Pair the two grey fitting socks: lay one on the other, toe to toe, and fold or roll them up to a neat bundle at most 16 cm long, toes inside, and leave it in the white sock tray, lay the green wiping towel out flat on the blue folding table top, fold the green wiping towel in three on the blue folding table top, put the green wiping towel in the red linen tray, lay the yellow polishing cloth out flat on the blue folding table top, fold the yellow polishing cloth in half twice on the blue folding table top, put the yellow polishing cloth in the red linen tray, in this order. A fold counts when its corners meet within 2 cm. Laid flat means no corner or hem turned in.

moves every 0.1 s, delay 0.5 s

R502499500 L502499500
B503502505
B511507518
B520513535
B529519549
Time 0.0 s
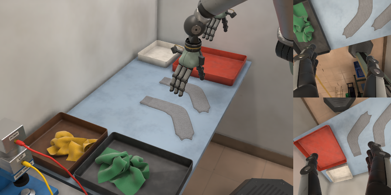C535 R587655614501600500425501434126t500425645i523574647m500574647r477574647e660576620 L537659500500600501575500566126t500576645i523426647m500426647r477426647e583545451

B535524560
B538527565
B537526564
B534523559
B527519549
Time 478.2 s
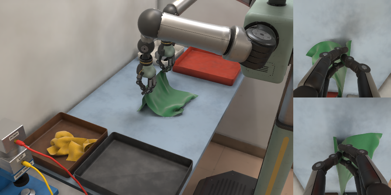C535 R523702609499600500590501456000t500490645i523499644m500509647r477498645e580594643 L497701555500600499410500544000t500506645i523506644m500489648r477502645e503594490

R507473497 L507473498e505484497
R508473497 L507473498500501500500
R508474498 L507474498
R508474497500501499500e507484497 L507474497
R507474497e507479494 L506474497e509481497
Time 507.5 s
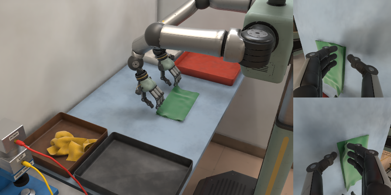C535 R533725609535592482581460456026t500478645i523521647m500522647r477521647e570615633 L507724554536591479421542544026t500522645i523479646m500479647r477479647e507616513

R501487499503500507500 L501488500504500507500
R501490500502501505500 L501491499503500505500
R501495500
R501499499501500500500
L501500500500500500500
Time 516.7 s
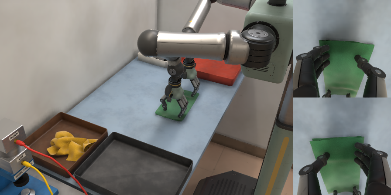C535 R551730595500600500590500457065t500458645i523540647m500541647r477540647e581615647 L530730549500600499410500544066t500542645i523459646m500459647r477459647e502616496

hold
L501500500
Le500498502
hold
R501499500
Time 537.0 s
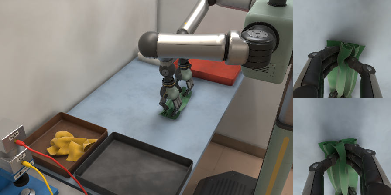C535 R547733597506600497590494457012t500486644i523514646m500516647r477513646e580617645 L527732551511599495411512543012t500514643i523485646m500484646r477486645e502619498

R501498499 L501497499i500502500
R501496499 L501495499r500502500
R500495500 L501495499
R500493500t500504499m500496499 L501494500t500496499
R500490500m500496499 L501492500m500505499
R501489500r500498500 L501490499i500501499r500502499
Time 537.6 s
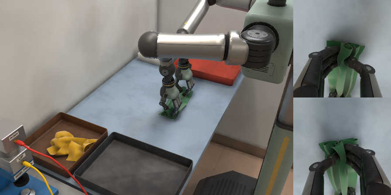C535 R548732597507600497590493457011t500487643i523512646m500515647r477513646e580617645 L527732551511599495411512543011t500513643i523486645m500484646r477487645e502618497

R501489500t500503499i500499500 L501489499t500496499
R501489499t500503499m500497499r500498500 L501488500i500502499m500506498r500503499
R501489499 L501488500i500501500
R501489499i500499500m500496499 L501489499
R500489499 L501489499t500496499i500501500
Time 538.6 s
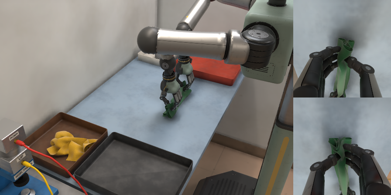C535 R548723596507600497590493457005t500489642i523511645m500512646r477510646e581611647 L527723551511599495411512543010t500512643i523488645m500484647r477489645e502612495

R501499499t500505498r500498499
hold
Ri500498499m500495498
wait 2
Rm500495499
R500498499500501500500t500504499 L499498499500501500500t500496499
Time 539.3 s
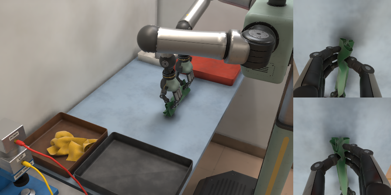C535 R547722597507600497590493457004t500490643i523509646m500512646r477509646e582611647 L527721551511599495411512543010t500512643i523488645m500484647r477489645e502612495

R499494496500502500500 L495494497500503500500
R496489492500504501500 L489490495500504501500
R494485488500507501500 L483486493501506502500
R492482485500509501500i500499500r500498500 L479483492501508502500
R489482483501509501500 L476482491500509502500e500482491
R488484482501510500500 L475483492500510501500
R488486483500511500500 L474485494500511501500
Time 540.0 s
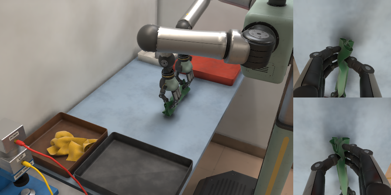C535 R546719594506600497588493453004t500490644i523509645m500512647r477509645e581610646 L523718550510599494413511547010t500512644i523488645m500484647r477489645e501610494

R487486482500511500500 L473487494500511500500
R486487482500511500500e488494485 L472488494500511500500r500501500
R486489482500511500500 L471489494500511500500
R486490481500511500500 L471490494500511501500
R486491480500511500500 L472491493500511501500
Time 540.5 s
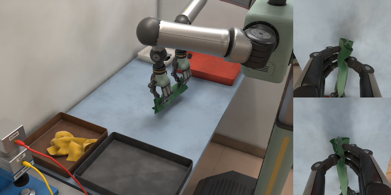C535 R539710585504600496577494437004t500490644i523508645m500512647r477508646e576606641 L509710546506600494423509563010t500512644i523488645m500484647r477489645e501601488

R485493478500511501500 L472493492500511500500
R484494476500512501500 L471494492500512500500
R483494475500512500500e486496475 L471494492500512501500
R484495477500511500500e487490474 L474494492500511501500e500503501
R488496482500509501500 L480496493500509500500
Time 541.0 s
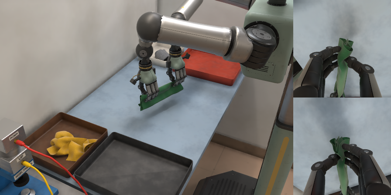C535 R531705575504600496562494422004t500490644i523508645m500512647r477508646e570605633 L493705543505600493438509578010t500512644i523488645m500484647r477489646e502596486

R492498488500506501500 L487498495500506500500
R497499494 L495498499
hold
hold
R502499501 L502499500
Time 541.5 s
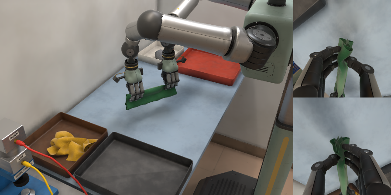C535 R522703564503600495547495412004t500490644i523508645m500511647r477508646e563603621 L479703539504600492454509588010t500512644i523488645m500484647r477489646e502596485

hold
hold
R502499501
hold
hold
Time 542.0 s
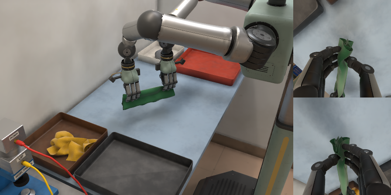C535 R521703562502600495545495411004t500490644i523508645m500511647r477508646e562603619 L477703539503600492456509589010t500512644i523488645m500484647r477489646e502596485

hold
B500500497
L501499500 B500499489
B501498479
B502497469
B502496461
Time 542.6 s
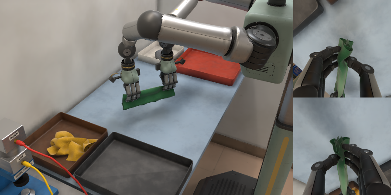C535 R521703562502600495545495411004t500490644i523508645m500511647r477508646e562603619 L477703539503600492455509589010t500512644i523488645m500484647r477489646e502596485

B502495451
B502495444
B502494437
R502499500 B503493431
B503493426
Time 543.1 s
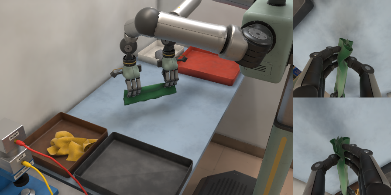C535 R525703573502600495537495407004t500490644i523508645m500511647r477508646e572603627 L479703554503600492464509593010t500512644i523488645m500484647r477489646e499596498

B503493424
B503492421
B503492419
B503492419
B503493421
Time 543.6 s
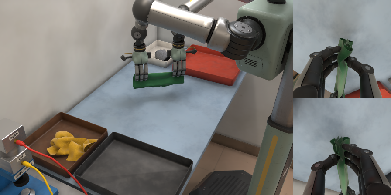C535 R541703601501600495513495401004t500490644i523508645m500511647r477508646e599603641 L492703593501600491487509599010t500512644i523488645m500484647r477489646e498596534

B503493425
B503493428
B502494434
B502494440
R501499498500501500500 B502495448
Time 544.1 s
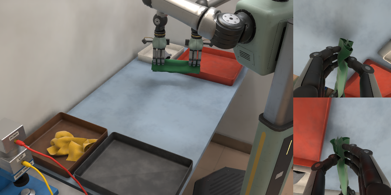C535 R570703628499600495483495402004t500490644i523508645m500511647r477508646e637603649 L520703636498600491517509598010t500512644i523488645m500484647r477489646e508596577

B502496455
B502497464
B501497475
B501498484
hold
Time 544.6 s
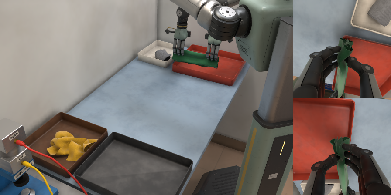C535 R597703643497600495459494409003t500490644i523508645m500511647r477508646e667603648 L551703662496600492540509591010t500512644i523488645m500484647r477489646e525596609

R501499499
hold
hold
hold
hold
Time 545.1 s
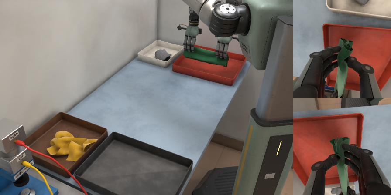C535 R608703647497600495451494413003t500490644i523508645m500511647r477508646e678603645 L564703670495600492548509587010t500512644i523488645m500484647r477489646e533596619

hold
hold
hold
R502502500501500500500 L502501500501500500500
R504505502502500499500 L505504502503500499500
R507509504504500498500 L507507504505500498500
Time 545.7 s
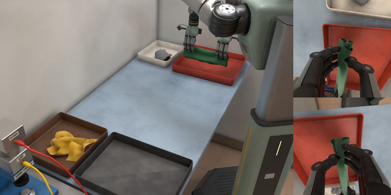C535 R608703647497600495452494413003t500490644i523508645m500511647r477508646e678603645 L563703670495600493548509587010t500512644i523488645m500484647r477489646e533596619

R508511505505500497500 L507510505506500497500
R508512505505500497500 L507511506506500497500
R508513506505499497500 L507512506506500497500
R507513507505499498500 L507512507506500497500
R506513507505500498500 L506512508506500497500
R506512507505501498500 L505512507506500497500
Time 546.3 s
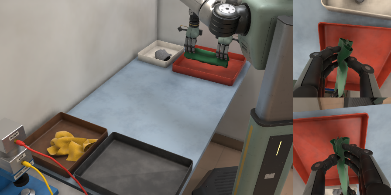C535 R610706649500600500452500413003t500490644i523508645m500511647r477508646e677604645 L565706672498600499548502588010t500512644i523488645m500484647r477489646e531598618

R505513506505500497500 L504513506506500497500
R503514503505500498500 L502514503504500498500
R501515499504500499500 L500514499503500499500
R499514494 L498513493
R496512489499500500500 L497511490500500500500
